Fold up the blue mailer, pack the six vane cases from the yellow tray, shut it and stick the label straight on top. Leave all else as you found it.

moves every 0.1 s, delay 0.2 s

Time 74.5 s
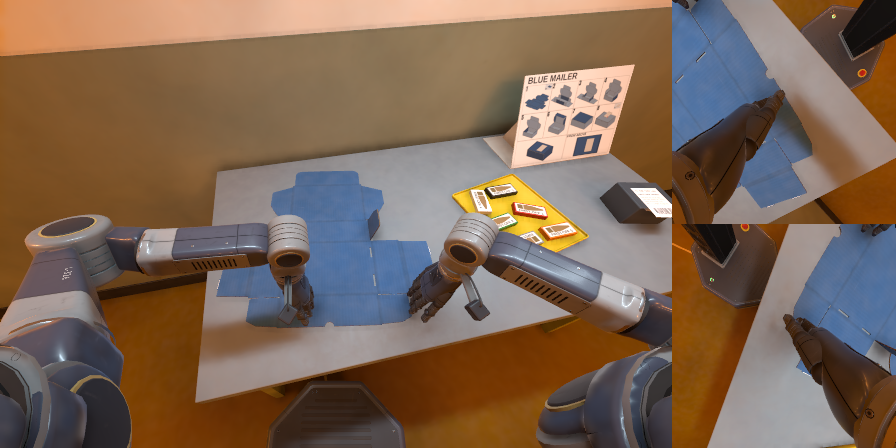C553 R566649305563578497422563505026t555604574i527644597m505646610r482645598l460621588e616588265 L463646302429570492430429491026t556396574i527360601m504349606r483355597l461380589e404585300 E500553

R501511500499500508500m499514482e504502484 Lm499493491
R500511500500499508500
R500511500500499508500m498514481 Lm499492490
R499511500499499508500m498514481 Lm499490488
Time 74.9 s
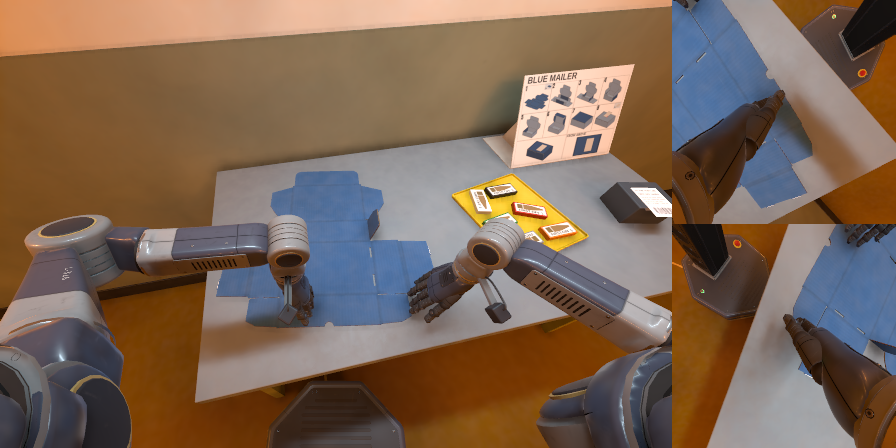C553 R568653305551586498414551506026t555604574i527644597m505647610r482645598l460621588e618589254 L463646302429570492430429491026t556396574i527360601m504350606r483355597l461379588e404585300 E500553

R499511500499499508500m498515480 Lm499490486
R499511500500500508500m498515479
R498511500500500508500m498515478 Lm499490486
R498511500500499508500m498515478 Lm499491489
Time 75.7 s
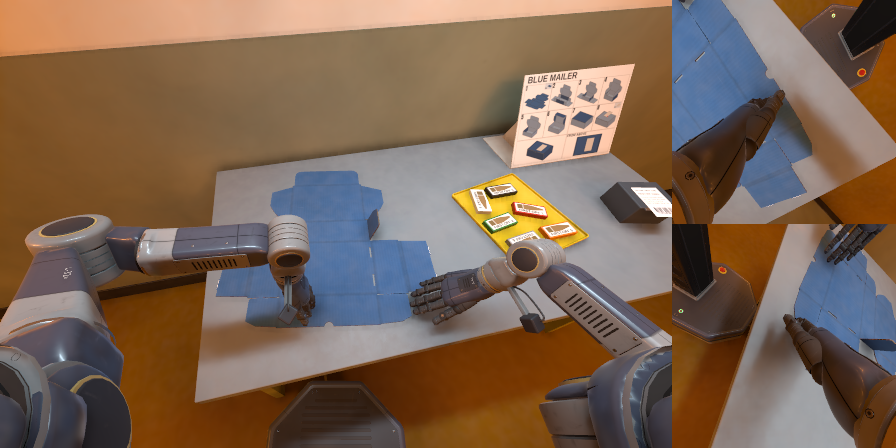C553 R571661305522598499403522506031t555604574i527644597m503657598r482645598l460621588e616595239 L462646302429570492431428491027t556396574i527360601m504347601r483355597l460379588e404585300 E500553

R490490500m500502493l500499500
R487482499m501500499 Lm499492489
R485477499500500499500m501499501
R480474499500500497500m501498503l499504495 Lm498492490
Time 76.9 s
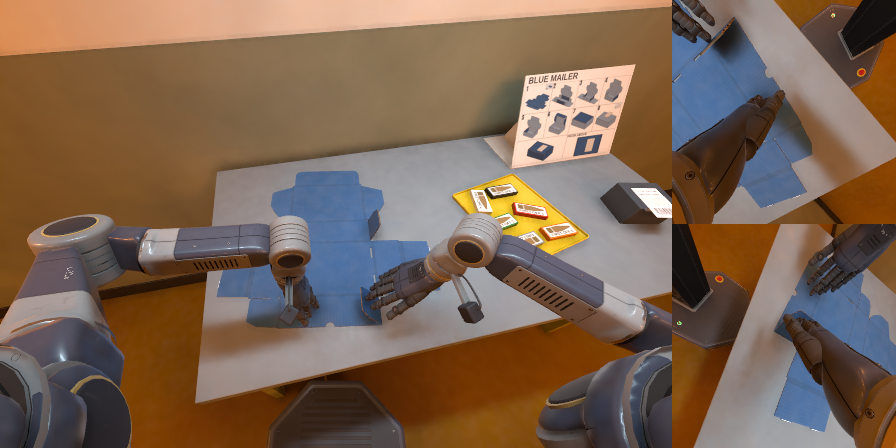C553 R541648304537593498407537505031t555604574i527644597m505656598r482645598l460621588e613594267 L463647301429570492431428491031t556396574i526360601m504341594r483355597l460379588e405585299 E500553

R511463500500500498500m500499502 L499473514m499504506
R522451502500500497500m499498503e513472504 L499477527m500504505
R527455504500500496500 L499490539m501503504
R536469511499500493500 L499498546e511490510
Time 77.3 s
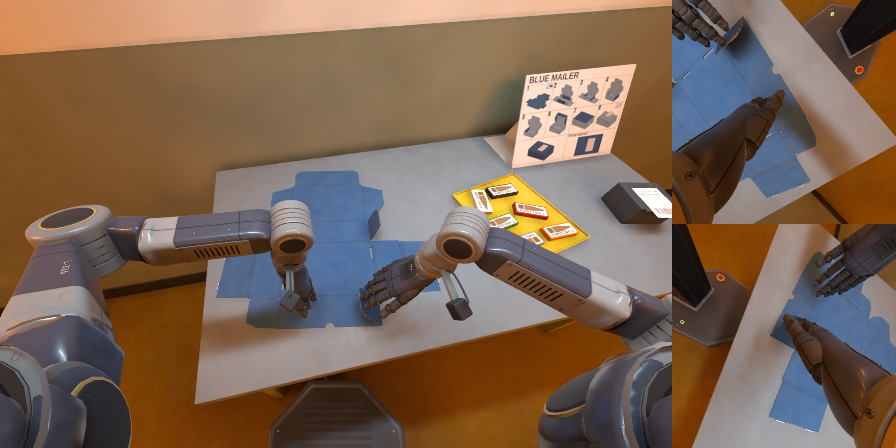C553 R543637304540592498409540505030t555604574i527644597m505655600r482645598l460621588e614589270 L462639308427567491433426492029t556396574i526360601m503345599r483355597l460379588e406581302 E500553

R545483519499500490500m500499501 L498501546e511491509
R549490522499500488500 L498510534e510499506
R549491522499500488500 L499519520e508505503
R549491522499500488500 L499520508
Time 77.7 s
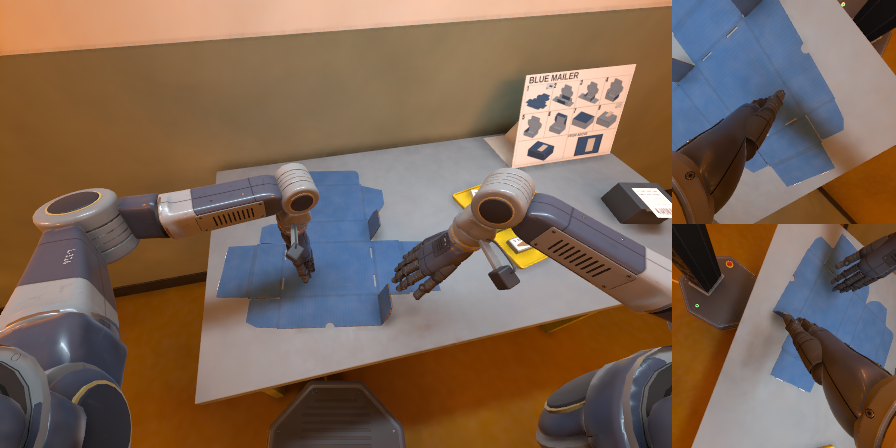C553 R562627311552585497415552505029t555604574i527644597m504653602r482645598l460621588e618578268 L462640326426567491434425493028t556396574i526360601m504346602r483355597l460379588e411578305 E500553

R548493522499500488500 L498516502
R545501525500500487500 L499509499
R539513529500499487500e496491514 Lm499499498
R524528531499499489500e491500521 Lm500499498
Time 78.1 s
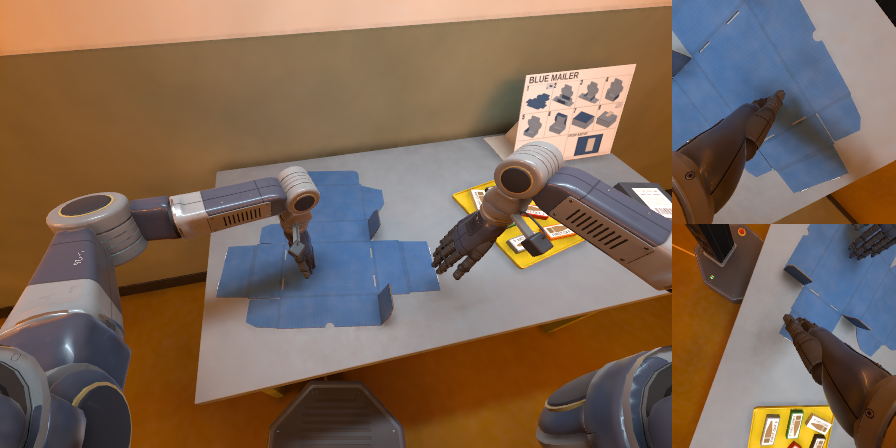C553 R584625322566575496425566504029t555604574i527644597m504653602r482645598l460621588e620572269 L462646330427568492432427492028t556396574i526360601m505347603r483355597l460379588e411580305 E500553

R510540527499500491500e486511525 L498505499
R500544517500500494500e487517518 Lm499498498
R496539507501499497500 Lm498499498
R495523501 Lm498498498
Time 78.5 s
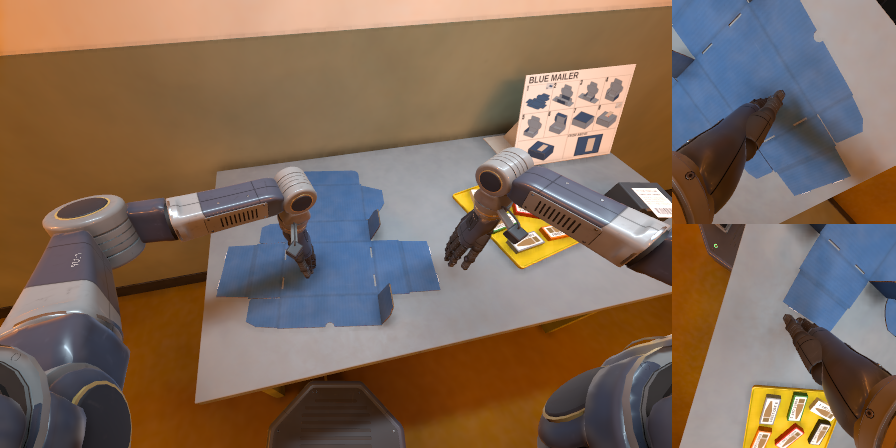C553 R591640333576565495435576503029t555604574i527644597m504653602r482645598l460621588e615574278 L462646330429570492431428492027t556396574i526360601m506348603r483355597l460379588e410581304 E500553

hold
Lm498499499l500501500
Rm500501499 Lm498498498
R497502500
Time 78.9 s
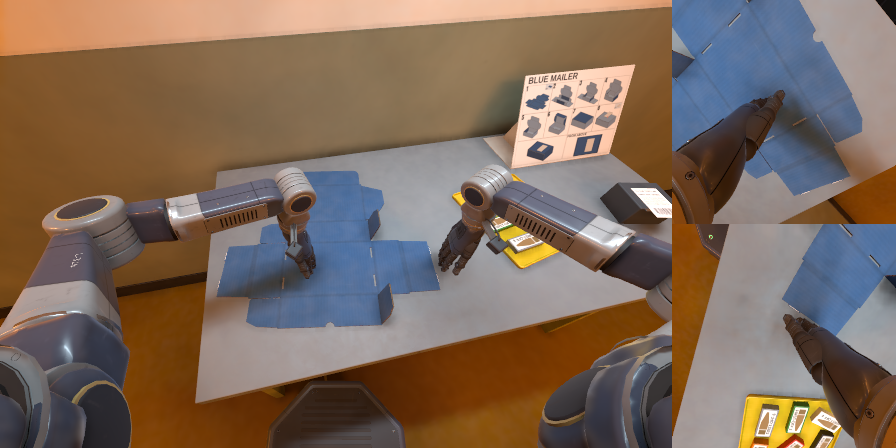C553 R591645334576565496435576503029t555604574i527644597m504652603r482645598l460621588e614578279 L462646330428569492431428492027t556396574i526360601m505348603r483355597l460379588e411581305 E500553

R489502500 L499506499l499496495
R482502500 L499508499m498497496
R487505500500500503500 Lm498496496
R497508500500500507500m499504496
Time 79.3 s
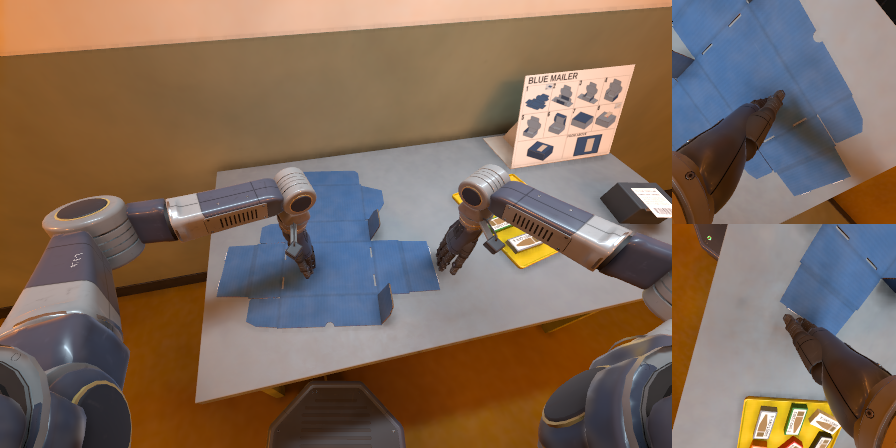C553 R587645334576565496435576504028t555604574i527644597m505650605r482645598l460621588e612578281 L462646330429570492431429492027t556396574i526360601m505349604r483355597l461380589e410581305 E500553

R502509500500500509500 L499507498m497495495
R503510500500500510500
R502511500500500509500 Lm497495494
R501511499500500509500m498508492 Lm497495493
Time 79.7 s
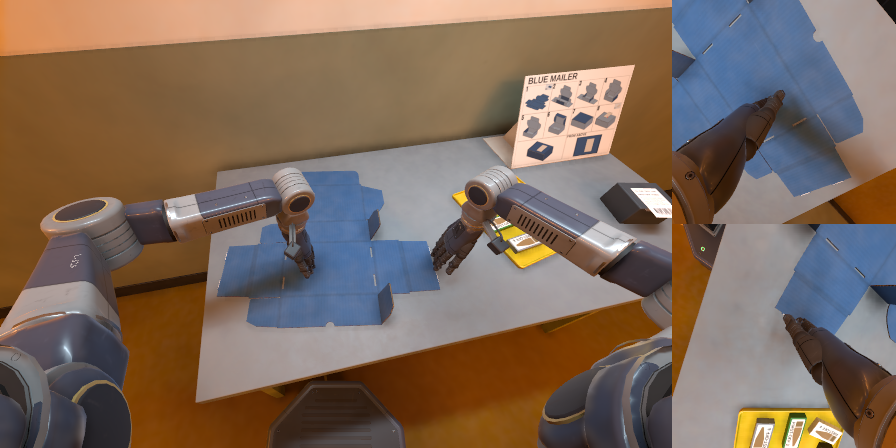C553 R587648335566575497425566504027t555604574i527644597m505648608r482645598l460621588e614581276 L462646330429570492430429491027t556396574i526360601m505348604r483355597l460379588e410581305 E500553

R501512499500500509500m498509490
R501512500500500509500m498510489e502506491 Lm497495492
R500512500500499509500m498510488
R500511500500499508500m498511487 Lm497495493
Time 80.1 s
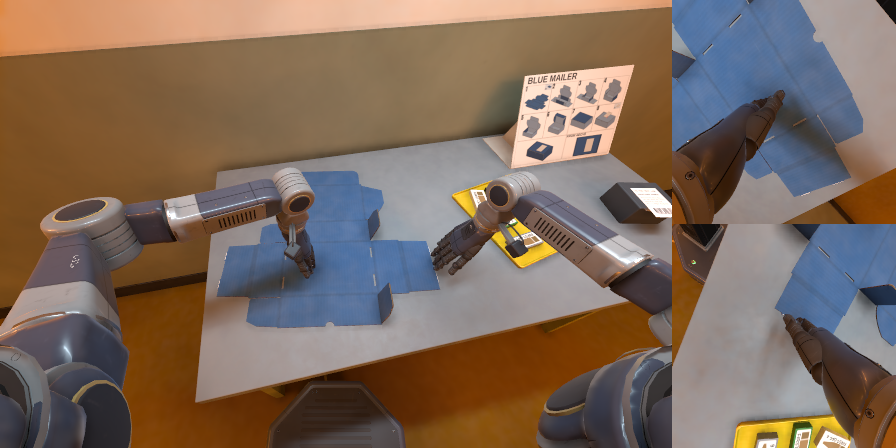C553 R589652334554584497416554505026t555604574i527644597m505647609r482645598l460621588e616585270 L462646330429570492430429491027t556396574i526360601m505348604r483355597l460379588e410581305 E500553

R499511500500500508500m498512486 Lm497493492
R498511500500500508500m498512485 Lm497492491
R498511499500500508500m497513484
R498511500500500509500 Lm497493492
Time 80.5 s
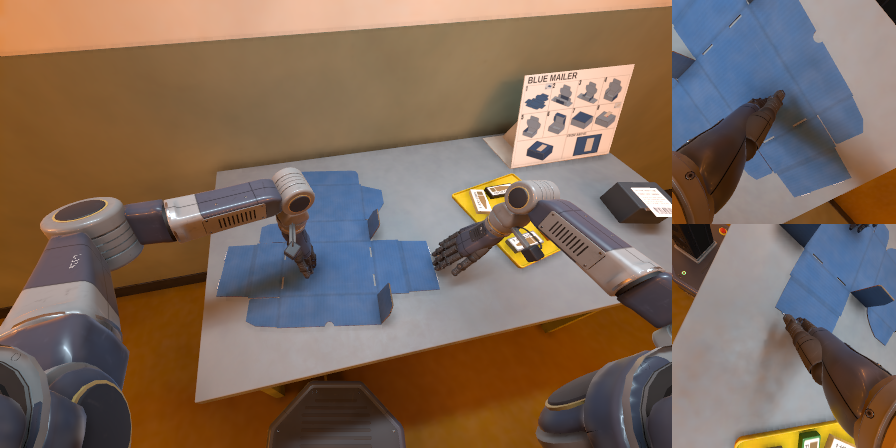C553 R591655334541591498409541505027t555604574i527644597m505649607r482645598l460621588e616588266 L461646330429570492430429491027t556396574i526360601m504349603r483355597l460379588e410581305 E500553

R498511500500499509500m497514482
R497510500500499509500m497513483
R496510500500500509500m497512483
R495508501500500509500m498512482
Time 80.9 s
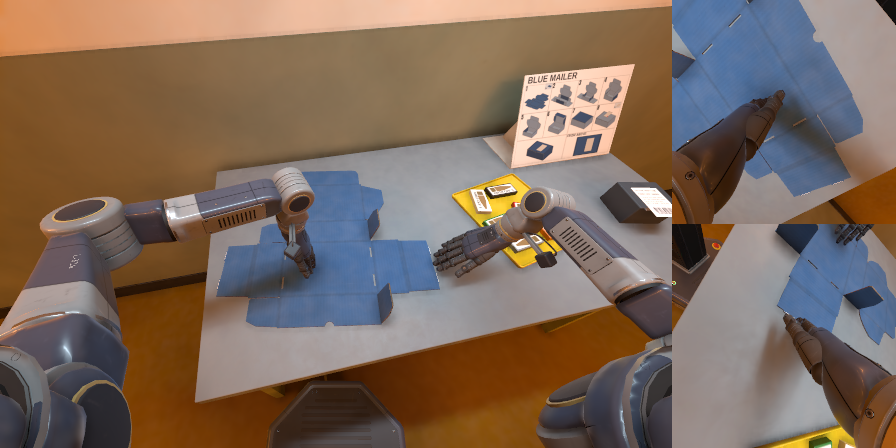C553 R593660334527596499404527505029t555604574i527644597m504652604r482645598l460621588e615593263 L461646330429570492430429491027t556396574i526360601m505348603r483355597l460379588e409581305 E500553

R488499501m498512482
R481488501m498512482
R478476500m498514481e504491502 Lm497493492
R482467499m500503495e507486502
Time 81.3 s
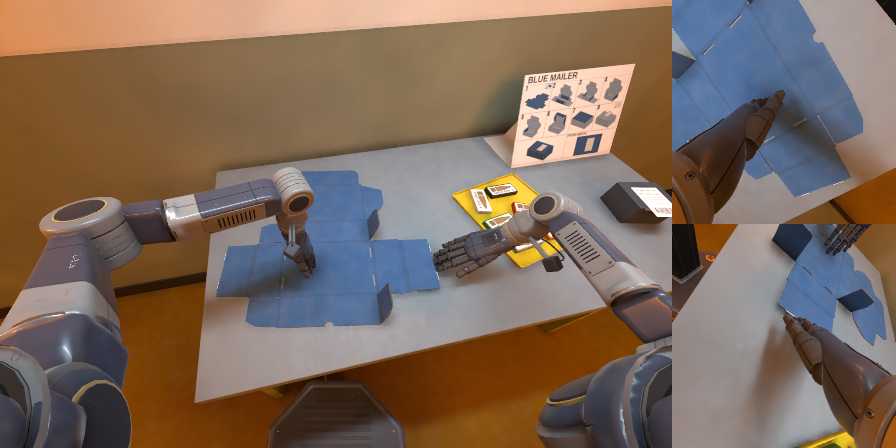C553 R590659334519598499402519506033t555604574i527644597m502660592r482645598l460621588e614594262 L461646330429570492430429492028t556396574i526360601m504346601r483355597l460379588e409581304 E500553

R480461499m501499501l500499500e506486503
R475458499e505486506 Lm497497496
R468459499m502498504e503485510
R463463499499500500500m502498504l499504495e501486514
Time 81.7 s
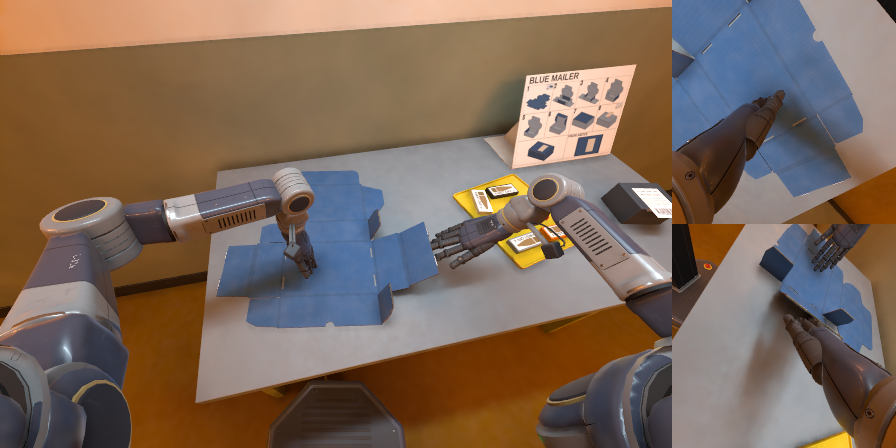C553 R581643333520598499402520506033t555604574i527644597m503661590r482645598l461619590e617588263 L462646330429570492430429492029t556396574i526360601m504344600r483355597l460379588e410581304 E500553

R458468498499500498500m502498504e498487519 Lm497498496
R454474498500499497500m501498503e495488524
R451482499500499497500m501500500e491490528
R449490498500500497500m501500501e487493531 Lm498497496
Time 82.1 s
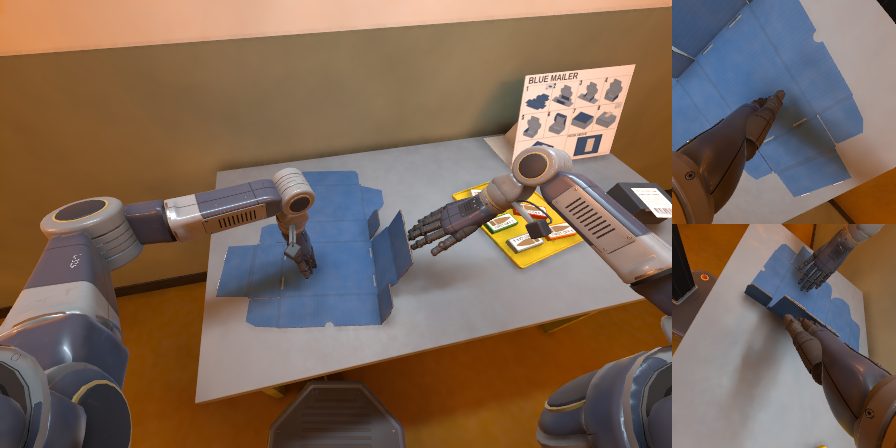C553 R563629333523597499403523505031t555604574i527644597m504657597r482645598l460620588e616582271 L462646330429570492430429492029t556396574i526359601m504345600r483355597l460379588e410581304 E500553

R449498498500500496500m501499501e483495533
R448505498499500496500m500499502e478497535
R450514498500500497500e475502532
R457516498500500498500m500499501l500502497 L498503499m498497497
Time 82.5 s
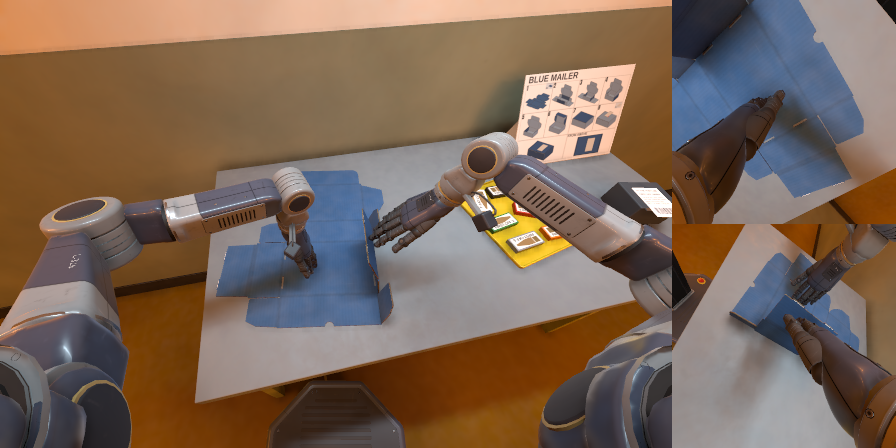C553 R541627332529596498404529505030t555604574i527644597m505655600r482645598l460621588e609579285 L462646330429570492430429492029t556396574i526359601m504345600r483355597l460379588e410581304 E500553

R477491499500500497500m500500499 L490489502499499501500
R497462500500500494500m500500499 L480474506500499497500m498499498
R505448499500500493500m500499500e497466513 L468475514m501502503
R504453500500500493500e494466513 L460488520500500502500m502504504
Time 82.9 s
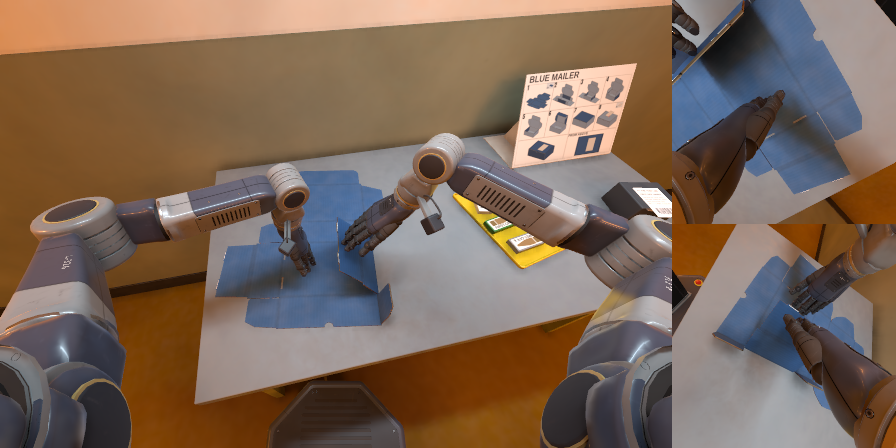C553 R530623331535594498407535505030t555604574i527644597m505654600r482645598l461620588e602575294 L457641330432572492428431491030t556396574i526359601m502343597r483355597l460379588e405579300 E500553

R498486514499500489500e480477521 L456496525499500504500m502503504
R492522530499500486500m500500501e464491529 L456499527499500505500
R488538538499500484500 L456500528500500505500
R488540538499500484500 L457500527500500504500e496491499
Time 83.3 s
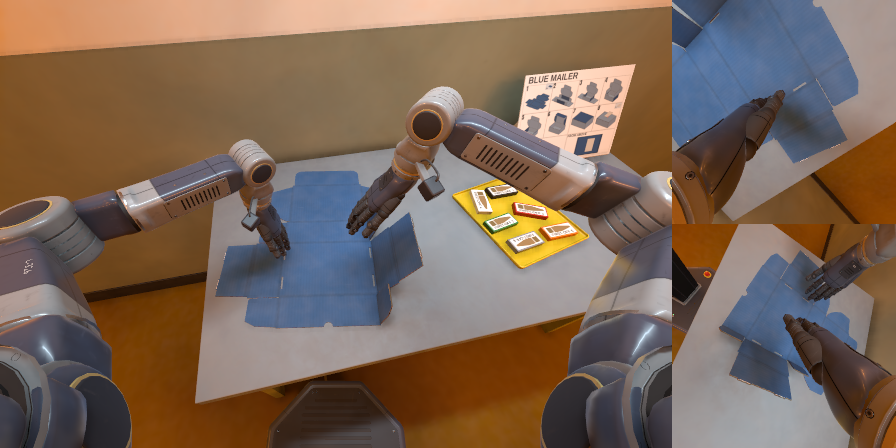C553 R530616338550587497413550504029t555604574i527644597m505653601r482645598l461620588e594565303 L439638342429570491431428492028t556396574i526359601m504346601r483355597l460379588e399575298 E500553

R488540536500499484500 L458500525500500504500
R489539534501499485500 L461503523500500504500
R492539527501500488500 L476515515
R496538518500500492500 L492525507
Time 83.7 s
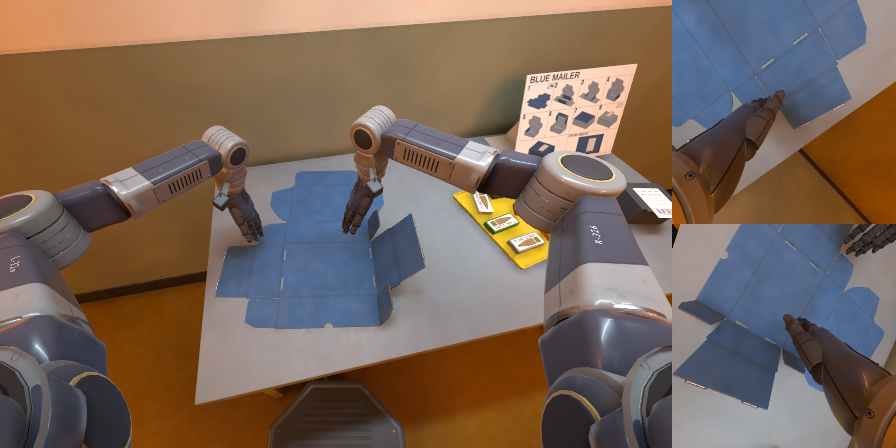C553 R526633354569572496428569504029t555604574i527644597m505653602r482645598l461620588e571568313 L420638353425565490435424492028t556396574i526359601m504346602r483355597l460379588e398572297 E500553

R500531508500499496500e477512502 L500519502501501501500
R502522502
R502512499 Lm499500500
Rm499501499
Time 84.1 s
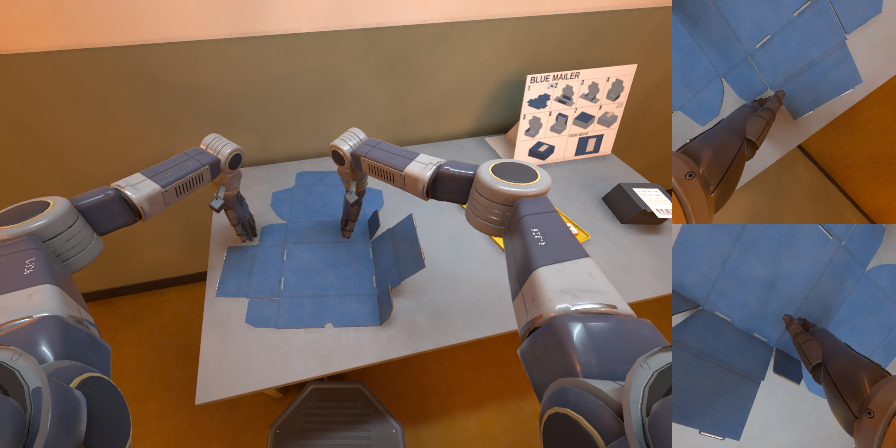C553 R525645359574567496433575503029t555604574i527644597m506653603r482645598l461620588e560573315 L418645355424565491436424492028t556396574i526359601m505347602r483355597l460379588e400576298 E500553

Rm499502498
hold
Rm498502497 L502502500
R501507498 L509501500
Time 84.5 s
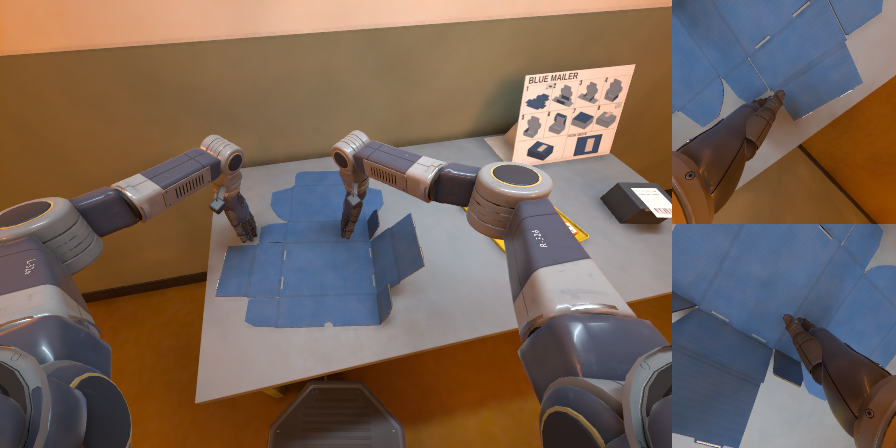C553 R525646360572569497431572504029t555604574i527644597m506652604r482645598l461620588e562574315 L418645356425565491435424492028t556396574i526359601m504347603r483355597l460379588e400576298 E500553

R501508498m497503496 L516502501m500499498
L512504501500500497500
R502508498m497505495 L503507500500500493500m500496495
R501508498 L498509500500501491500m499495494e492504492
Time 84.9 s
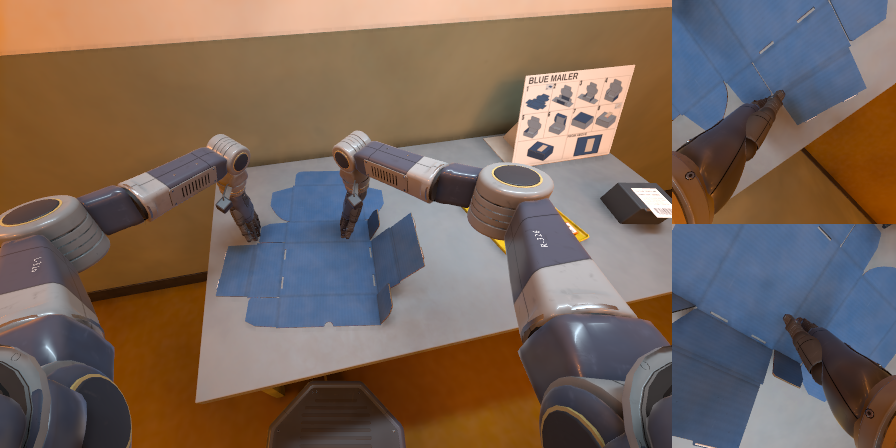C553 R524646360572570497430572504028t555604574i527644597m506651604r482645598l461620588e562574315 L422646357426567491434425491025t556396574i526359601m505352607r483355597l460379588e401577300 E500553

L498510500501501490500m499493493
Rm496505494 L498511499501500490500m499492491
L499511499500500491500m499490490
L499511500500500491500m499489489l500501500
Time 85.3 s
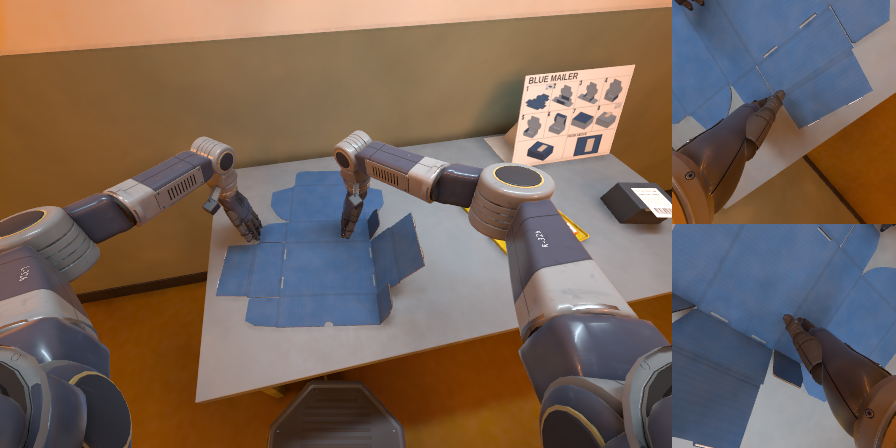C553 R525646361571570497430571504028t555604574i527644597m505651605r482645598l461620588e562574315 L420649357437577493423437490024t556396574i526359601m505354609r483355597l460379588e397579295 E500553

Rm496506492 L499512499501500491500m499488487
L500512499501500491500
Rm496508490 L501512500500501491500m498488487l499496495
Rm496507492 L501511500500501492500m498486484
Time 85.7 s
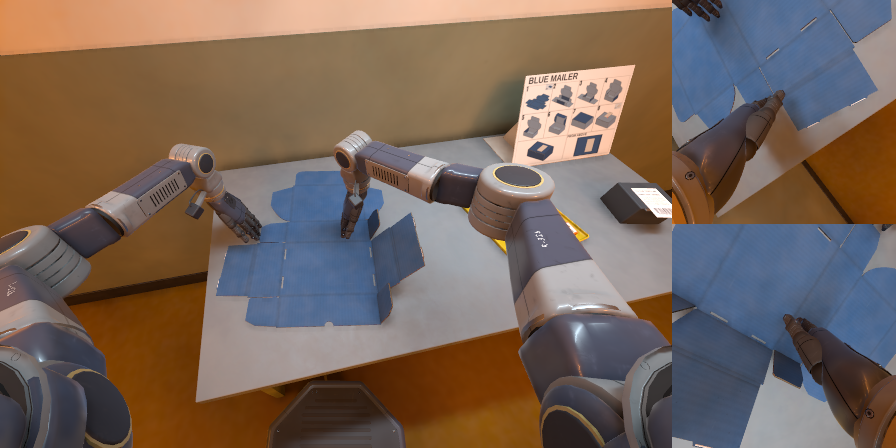C553 R525646361571570497430571504028t555604574i527644597m505650605r482645598l461620588e562574315 L418652357450586495414449489024t556396574i526359601m505354609r483355597l461382591e394584290 E500553

Rm495507492 L502511499500500492500m498486483
Rm495508491 L503512500500500491500m498486483
Rm495508490 L503511500501501491500m498486482
Rm495509488 L503511500501501492500m498485482
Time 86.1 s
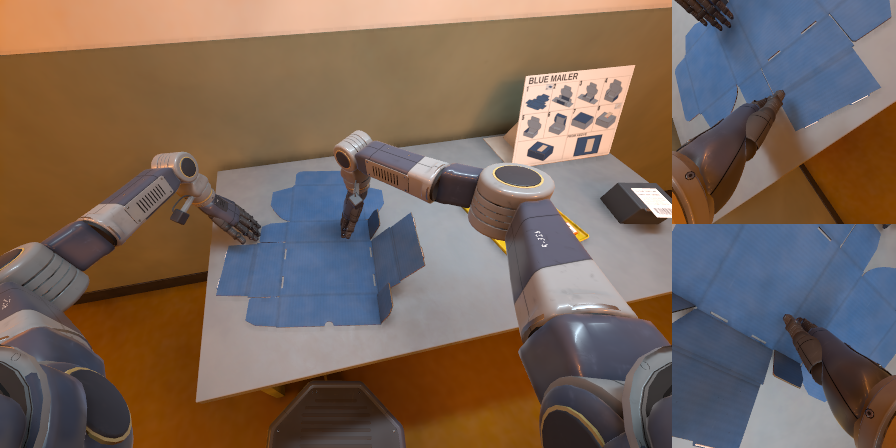C553 R525646361571570497430572504028t555604574i527644597m505651605r482645598l461621588e563574316 L416656357463593496408463488026t556396574i526359600m505352607r483355597l460380588e393588287 E500553

Rm495509489 L504510500500501492500m498485481
Rm495509488 L504510500500500491500
L505509500501500491500m498485479e502505499
L512501501500501495500m498486480
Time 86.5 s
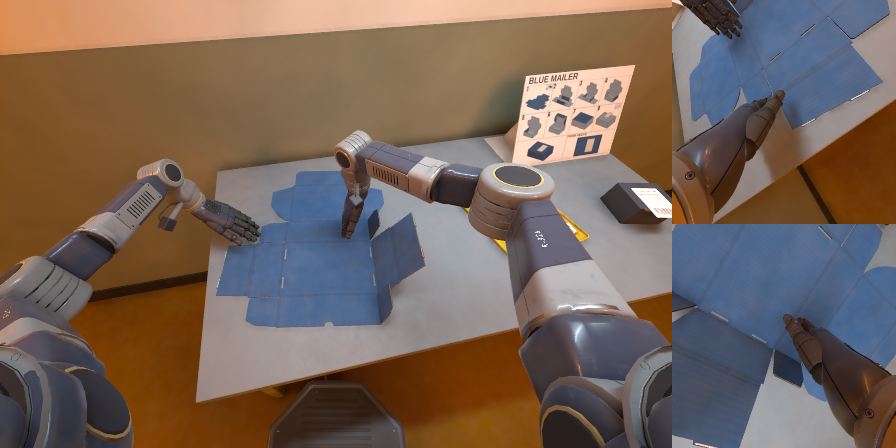C553 R525646361572570497430572504029t555604574i527644597m504652604r482645598l461621588e563574315 L415660356476597497404476488027t556396574i526359600m504349605r483355597l460379588e393592284 E500553

Rm495509487 L519492501m498486480l500498497
L525483502500501500500
Rm496507489 L521476501m500493487
Rm496505492 L520473500500500503500m501497495
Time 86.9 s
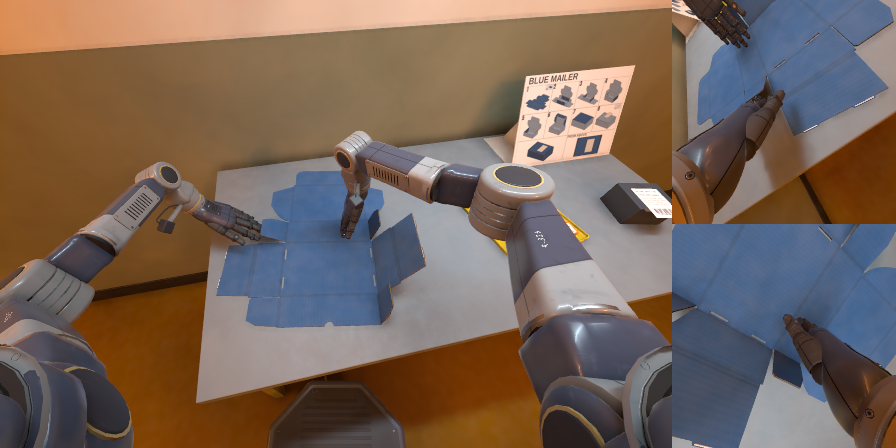C553 R525646360571570497430572503031t555604574i527644597m504656599r482645598l461621588e563574315 L420658356481598498403481489033t556396574i526359600m503337588r483355597l461380588e393592283 E500553

Rm496505491 L523473500499500506500m501498496
Rm496503496 L530477501499500507500m501500499
Rm496504495 L536484502499500507500m501501502e509486519
L539494501499500507500m501502504e513489521
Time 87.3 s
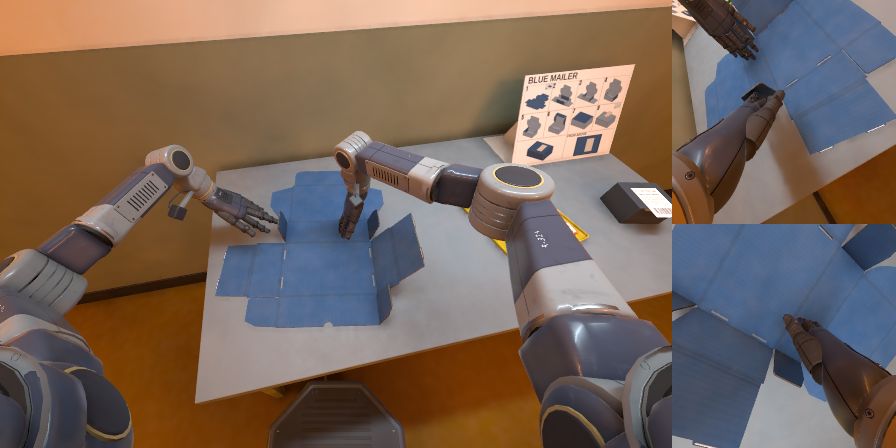C553 R525646360572570497430572504030t555604574i527644597m504655598r482645598l461621588e562574315 L430647356473596497404473489033t556396574i526359600m503336586r483355597l461380588e393587287 E500553

Rm496504495 L539504501499500507500m501503506
Rm497504495 L534516501499500505500
R500504497 L525520501500500503500m501504505
R500489490m497504496 L507496500500500502500m501504506
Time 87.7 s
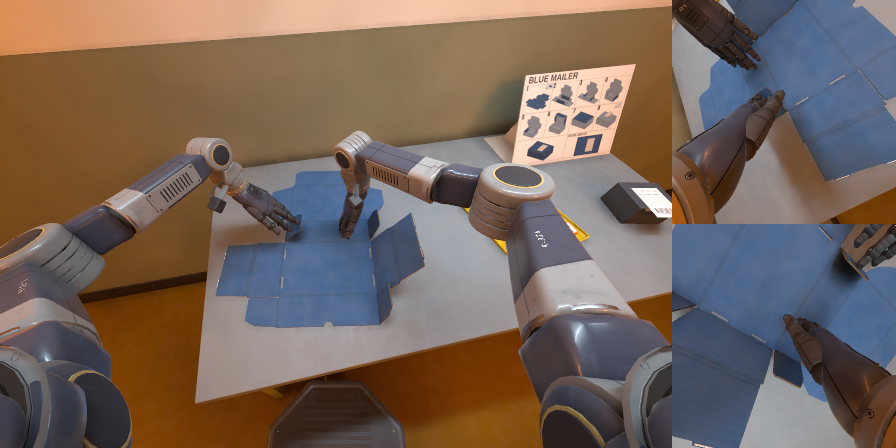C553 R525646360571570497430571504030t555604574i527644597m504655599r482645598l461621588e562574315 L446648357464593496408463489032t556396574i526359600m504340593r483355597l461380588e399585295 E500553

R499474481m498504495 L490467499500500502500m501504505e493483502
R500476466m502497504 L482453496500500502500m500504505e487475499
R502489451500501498500m503495507 L482454491500500503500i500497496m499504505e487474498
R503497445 L480466478499500507500m499502502
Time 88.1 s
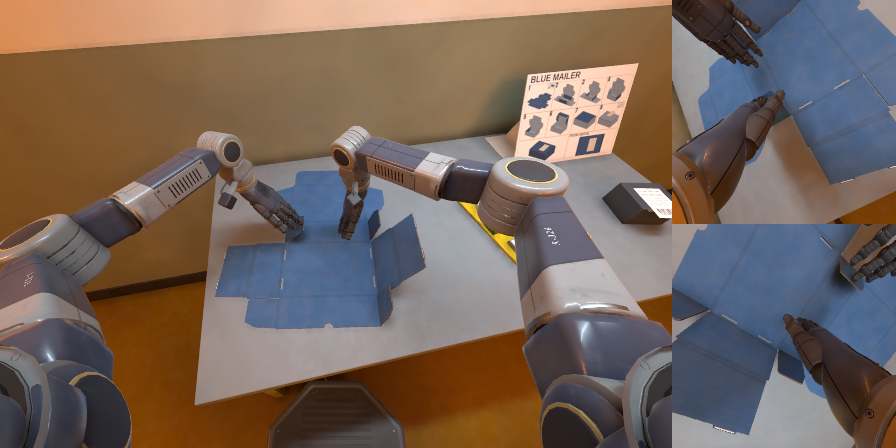C553 R525639351574568496433574503032t555604574i527644597m501658596r482645598l461621588e568571313 L445638355461592495409460489029t556396574i526359600m505345600r483355597l461380588e398579294 E500553

R503500446e521502493 L478480466498500510500
R502501447m501499501e517501494 L476489460498500511500
R501500447e514503494 L476491458498500511500
R501499446e512506494 L476491456498500511500
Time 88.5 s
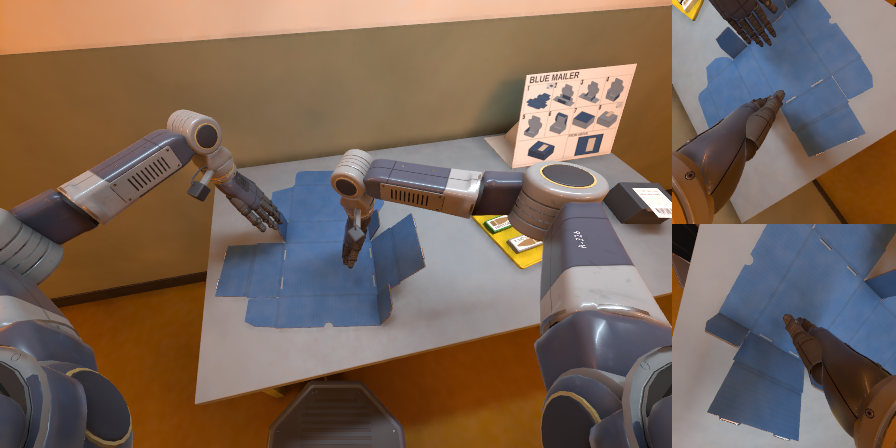C553 R525638328574567496433574504030t555604574i527644597m504654602r482645598l461621588e577571311 L434627343449586494415449490028t556396574i526359600m504347602r483355597l461379588e389572288 E500553

R501501448e509507495 L477493456498500512500
R501509458e503509497 L479498455499500512500
R501517470 L482503455499500511500
R501520484 L487513456498499509500
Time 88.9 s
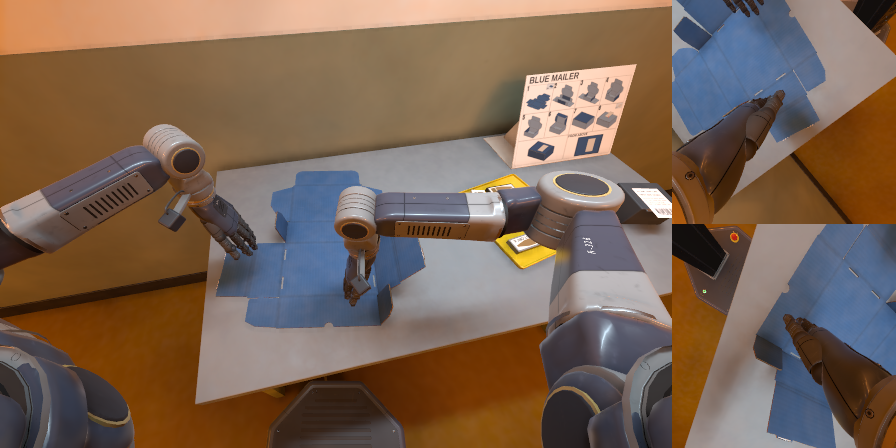C553 R526640307574567496433574504030t555604574i527644597m505654602r482645598l461621588e581574309 L423625324435576493425435491028t556396574i526359600m504347602r483355597l461379588e381568277 E500553

R501518495 L492522458498499508500
R502511500 L496529461499500507500e495508485
L499532466499500505500
L503534479499500503500
